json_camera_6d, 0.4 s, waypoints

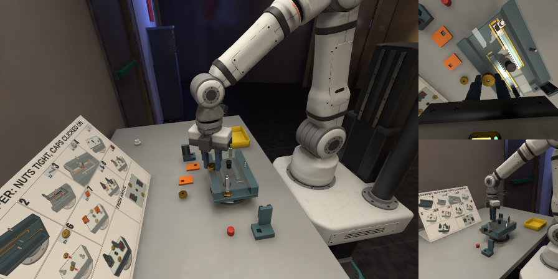R 9 75 581, 7 86 51, 92 14 -36, 26. Base. Camera 474, -6 -86 -51
{"arm": {"position": [0.009, 0.075, 0.581], "rotation": [0.379, -0.495, 0.781, 0.923, 0.142, -0.358], "gripper": 0.026}, "base": [0.000, 0.000, 0.000]}

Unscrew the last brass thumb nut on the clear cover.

{"arm": {"position": [0.009, 0.074, 0.581], "rotation": [-0.539, -0.393, 0.746, 0.840, -0.323, 0.436], "gripper": 0.000}, "base": [0.000, 0.000, 0.000]}
